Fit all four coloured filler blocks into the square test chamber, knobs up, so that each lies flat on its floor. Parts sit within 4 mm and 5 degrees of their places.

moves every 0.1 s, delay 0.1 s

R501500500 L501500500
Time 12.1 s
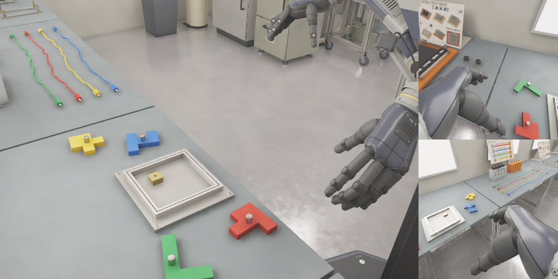C533 R555586508472578444408495539096t515488623i521606624m504606625r487607622l472604602e640593484 L552594378446581523533495594096t515512623i521394624m504394625r487393622l472396602e651600398

B502497502
L501499500 B507489506
B513479513
B519469519
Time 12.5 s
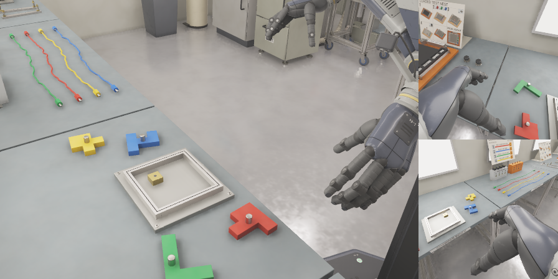C533 R551586508473578444407494537096t515488623i521606624m504606625r487607622l472604602e635593487 L551594378445580522531495595096t515512623i521394624m504394625r487393622l472396602e648600402

B525461523
B530455527
B533450530
B534448532
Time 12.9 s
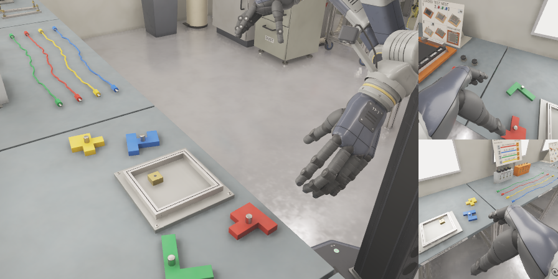C533 R527586515478578442405495529096t515488623i521606624m504606625r487607622l472604602e613593500 L537594386444581518523495597096t515512623i521394624m504394625r487393622l472396602e634600416

B534449532
B532451531
B529454528
B525460524
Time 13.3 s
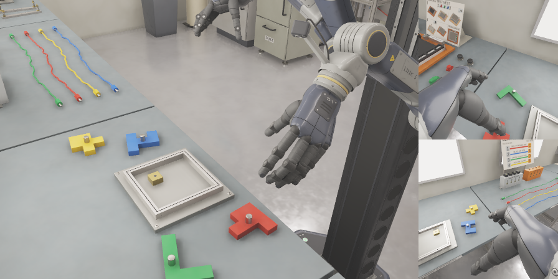C533 R500586519484578440402495520096t515488623i521606624m504606625r487607622l472604602e588593513 L522594392442581512514495599096t515512623i521394624m504394625r487393622l472396602e616600431

B521468519
R504498499 B515477514
B508488508
hold
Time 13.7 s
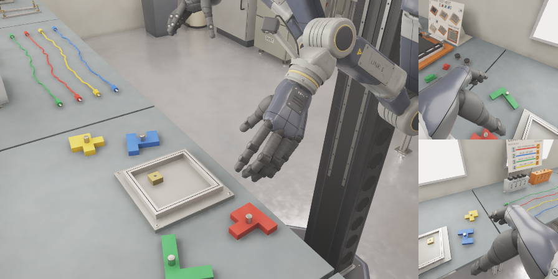C533 R486587521486578439401495516096t515488623i521606624m504606625r487607622l472604602e576593517 L514594394442581509509495599096t515512623i521394624m504394625r487393622l472396602e607600437

hold
hold
hold
hold
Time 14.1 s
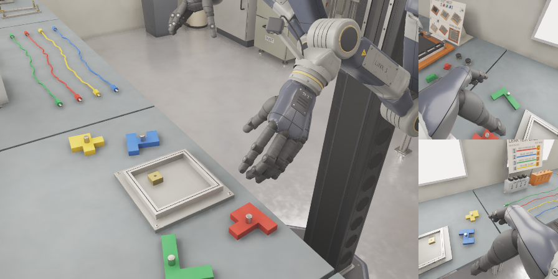C533 R488586520486578439401494516096t515488623i521606624m504606625r487607622l472604602e575593517 L516594393441580510509495599096t515512623i521394624m504394625r487393622l472396602e607600437

hold
hold
hold
hold
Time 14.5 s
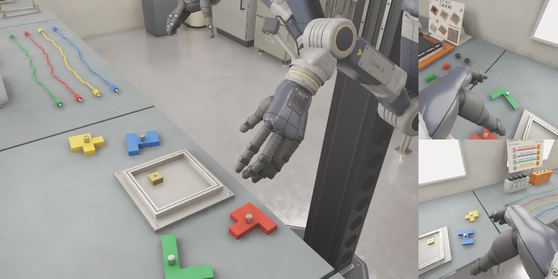C533 R487586520486578439401495516096t515488623i521606624m504606625r487607622l472604602e575593517 L515594393442581510509495599096t515512623i521394624m504394625r487393622l472396602e607600437

Rm500499500
Ri498500500m500488501r500494501l500499500
Ri496500500m500457488r500467498l502482507
Ri495500500m502442464r502438474l505451500
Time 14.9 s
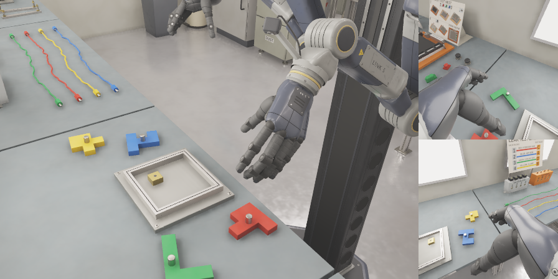C533 R488586520486578439401495516094t515488623i519606624m504588625r487595623l472600604e575593517 L516594393442581510509495599096t515512623i521394624m504394625r487393622l472396602e607600437

Rm502457455r502445453l507438474
Ri498500500m502481466r503470452l505457455
Rl503485459
Rm500498493l500499480
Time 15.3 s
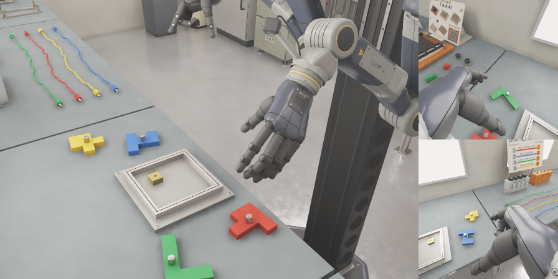C533 R488586520486578439401495516072t515488623i516605624m506544579r490540572l478539567e575593517 L516594393442581510509495599096t515512623i521394624m504394625r487393622l472396602e607600437

Rm500499495l501500494
R499502498501500500500t500507501i500493501r500501496l500500498
R496506494504501499500t500512501i500489501
R492510490508501498500t500512501i500488501
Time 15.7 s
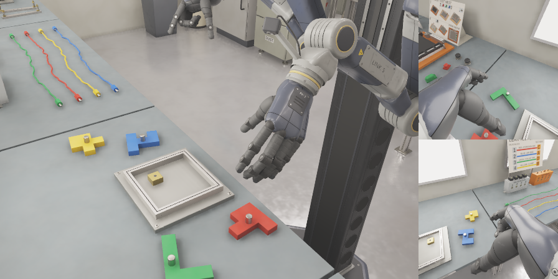C533 R487588519486580441401495516061t515494624i516598625m506543574r490540567l478539560e577592518 L516594393442581510509495599096t515512623i521394624m504394625r487393622l472396602e607600437

R489515485511501498500t500513500i500487500
R486518482513502498500t500513500i500486500
R485519481514503497500t500513500i500487500
R485520480515503497500t500512500i500487500
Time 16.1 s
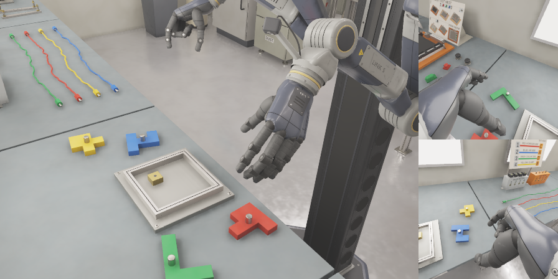C533 R480596512489590458402497518037t515510624i516581625m506543574r490540566l478539560e578592525 L516594393442581510509495599096t515512623i521394624m504394625r487393622l472396602e607600437

R484520479515502497500t500511500i500490500
R484520480515502497500t500509500i500495500
R484521480515502497500t500499500i500498500
R484521480515502497500t501510498i501486497m500500498r500500498l501500498
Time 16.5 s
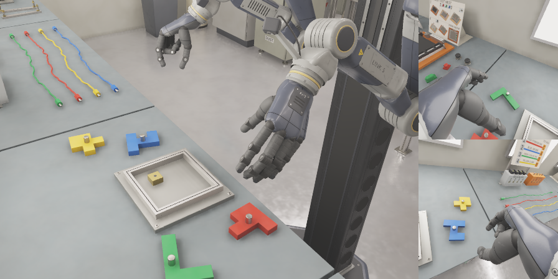C533 R473606503493598480402497520022t515521624i516573625m506543574r490540566l478539560e567596530 L516594393442581510509495599096t515512623i521394624m504394625r487393622l472396602e607600437

R484521480515503497500t500499500i500499500m500501500r501500500l501500500
R484521480515503496500t501513498i501489498m500500499r500500499l501500499
R484521480515502496500t499498501i499506502m500500501r500500501l500500501
R485521480514502496500i499504501m500500501
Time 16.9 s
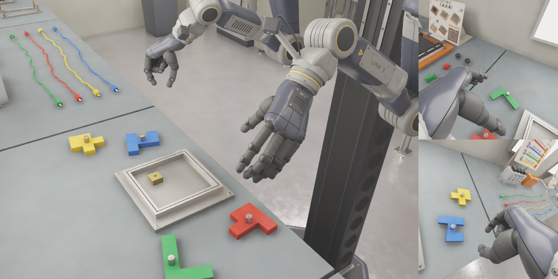C533 R466616495499600503403498523011t516528623i516564624m506543573r490540566l479539559e551599527 L515594393442581509509495599096t515512623i521394624m504394625r487393622l472396602e607600437

R485521480514502496500
R484521480514502496500
R484522479514502496500
R484522480514502496500
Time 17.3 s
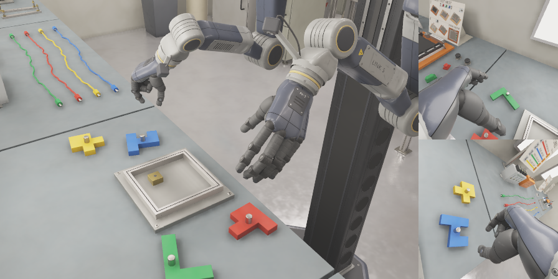C533 R459625486506597525404499526019t515523625i515571626m506544574r490540566l479539560e535599519 L516594393442581509509495599096t515512623i521394624m504394625r487393622l472396602e607600437

R485523481513502496500
R487524483511501496500
R490524487509501497500
R494522492506501498500
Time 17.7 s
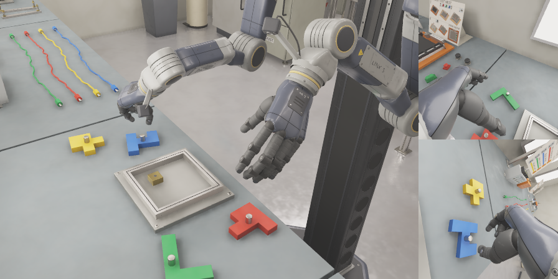C533 R452636479512590542404500529019t515523625i515571626m506544574r490540566l479539560e523596510 L515594393442581509509495599096t515512623i521394624m504394625r487393622l472396602e607600437

R497518496503500499500
R499512499
R501505500500500500500
R501501500
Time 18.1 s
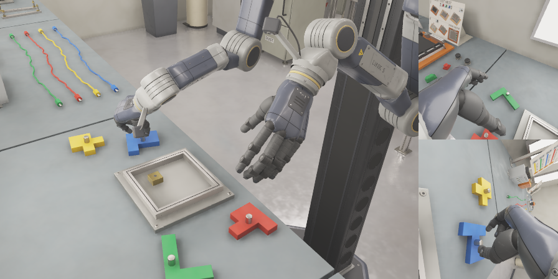C533 R452642478513588545404500529019t515523625i515571626m506544574r490540566l479539560e522595508 L516594393442581510509495599096t515512623i521394624m504394625r487393622l472396602e608600437

hold
hold
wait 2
R502499501
hold
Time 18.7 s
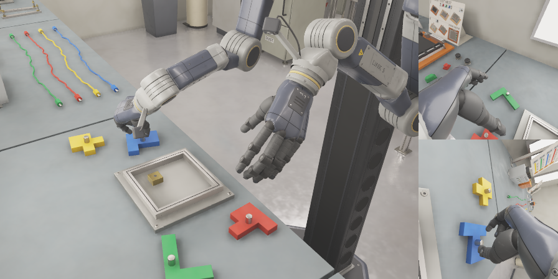C533 R452642478513589544404500529019t515523625i515571626m506544574r490540566l479539560e522595508 L516594393442581510509495599096t515512623i521394624m504394625r487393622l472396602e607600437

R501499501
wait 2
R502505504
R504510507
R504511508
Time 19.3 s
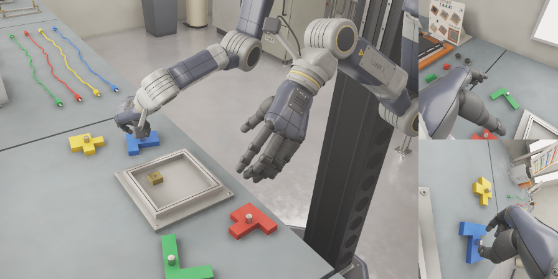C533 R452643479513589545404500529019t515523625i515571626m506544574r490540566l479539560e523595509 L516594393442581510509495599096t515512623i521394624m504394625r487393622l472396602e607600437

R503509507t500502500i500499500
R502507505t500506499i500495499m500500499r500500499l500500499
R502505503t500503500i500497500m501500500r500500499l501500500
Rt500504499i500496499m500500499
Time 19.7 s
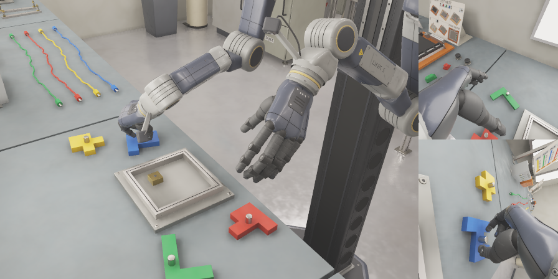C533 R453647481513589545404500529015t515526624i515568625m506544574r490540566l478539559e524596510 L516594393442581510509495599096t515512623i521394624m504394625r487393622l472396602e607600437

R501500501t500499500i500501500m500500501r500500501
Rt500503500i500497500
hold
Rt500504500
Rt500504500i500496500
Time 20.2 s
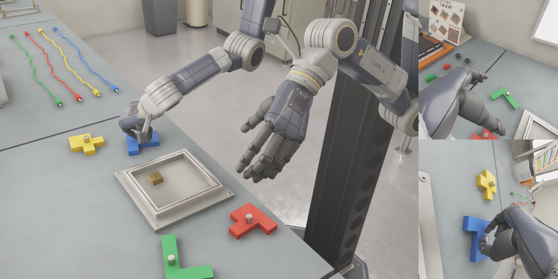C533 R453648482513589545404500529010t515530624i516565625m506543574r490540566l479539560e524596510 L516594393442581510509495599096t515512623i521394624m504394625r487393622l472396602e607600437

Ri500496500
Rt500499500i500496500
Ri500495500
Ri500496500
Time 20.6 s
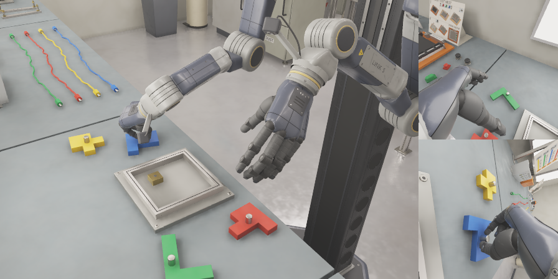C533 R453648482513589545404500529007t515530624i516560625m506543574r490540566l479539560e524596510 L516594393442581510509495599096t515512623i521394624m504394625r487393622l472396602e607600437

Ri500495500
Rt500504499i500497499m500500499r500500499
Rt501509498i501494497m500500497r500500497l500501498
Rt501513497i502490496l500500497
Rt501511497m500500497r500500497
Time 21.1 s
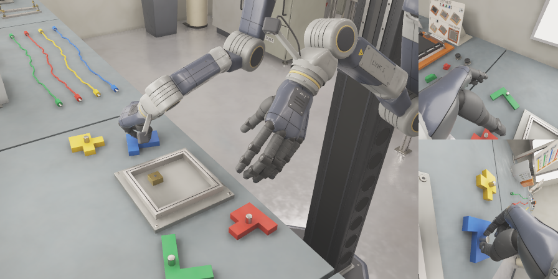C533 R453648482513589545404500529004t515531624i516557625m506544573r490540565l479539558e524596510 L516594393442581510509495599096t515512623i521394624m504394625r487393622l472396602e607600437

R501495500m500500497r500500497l501500497
R501489500m500500497r500500497
R500482501m500500497r500500497l501501498
R500477501m500500497r500500497l500500498
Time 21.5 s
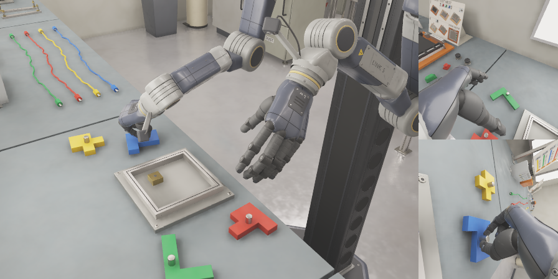C533 R453645481513589544404500529003t515532624i516557625m506544569r490540561l479539555e524596510 L516594393442581510509495599096t515512623i521394624m504394625r487393622l472396602e607600437

R501478500
R501483500m500500497r500501497l500500498
R501491501
Rm500500497l500501498
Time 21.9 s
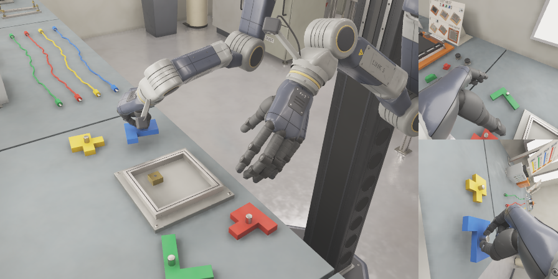C533 R453637481513589544404500529003t515532624i516557625m507544566r490541558l479540553e524596510 L516594393442581510509495599096t515512623i521394624m504394625r487393622l472396602e607600437

hold
R501499500m500501498r499501499l500501499
hold
hold
R502489499500496500500r500502499l500501500
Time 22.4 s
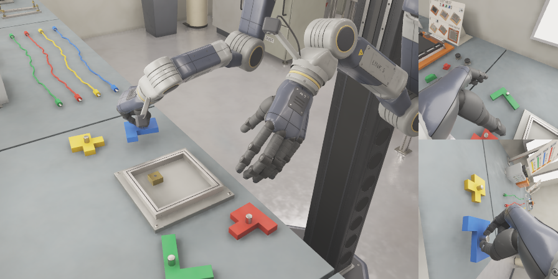C533 R453636482513589545404500529004t515532624i516557625m507545563r490542557l478541551e524596510 L516594393442581510509495599096t515512623i521394624m504394625r487393622l472396602e607600437

R503481497500492500500
R506485496500487500500
R508492495500482501500
R508496494500480501500
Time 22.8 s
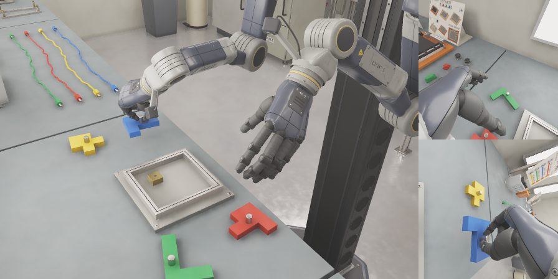C533 R455631480504589546400500509004t515532624i516557625m507545563r490543556l478542551e528598514 L516594393442581510509495599096t515512623i521394624m504394625r487393622l472396602e607600437

R508498493500479500500
R508499493500479500500
R508500493500479501500
R508500494500480501500
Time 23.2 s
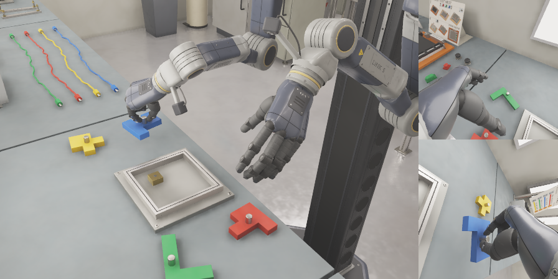C533 R457630476489588545403499477004t515532624i516557625m507545563r490543556l478542551e537599520 L516594393442581510509495599096t515512623i521394624m504394625r487393622l472396602e607600437

R508499494500480500500
R508499494500479500500
R507499494499479500500
R507499495499479500500
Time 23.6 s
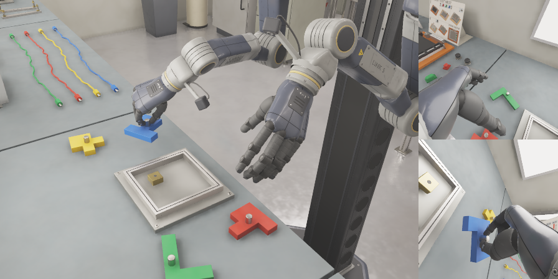C533 R460630473475589539415499447004t515532624i516557625m507545563r490543556l478542551e545600525 L516594393442581510509495599096t515512623i521394624m504394625r487393622l472396602e607600437

R508499495500479501500
R508500495500479501500
R508499494499479500500
R507499494499480500500
